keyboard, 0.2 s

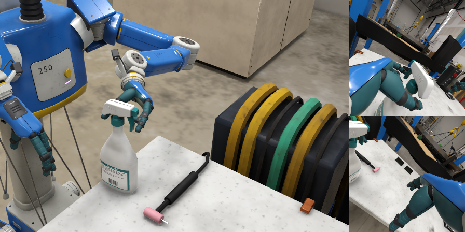R -275 618 722, 0 100 0, 80 0 -60, 96, tips 15 -12 123, 21 106 124, 4 106 125. L -97 637 886, -47 26 -84, -87 0 49, 58, tips 15 3 124, 15 -96 126, 6 -43 74. Camera 849, 3 57 82, 100 -5 0

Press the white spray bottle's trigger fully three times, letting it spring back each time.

L> f1 x10 thumb 0 -13 0 index 0 12 0
